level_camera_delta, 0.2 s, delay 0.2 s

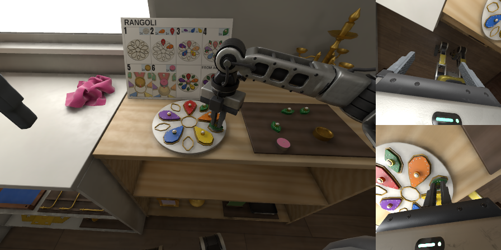R 94 340 340, 0 100 0, 83 0 -56, 12. L -258 121 120, 0 100 0, 98 0 17, 110. Base. Head -10 46. Camera 385, 0 72 69, 100 0 0

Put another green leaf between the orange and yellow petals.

R500510500500499500520 L500500500 B500500500 E501500
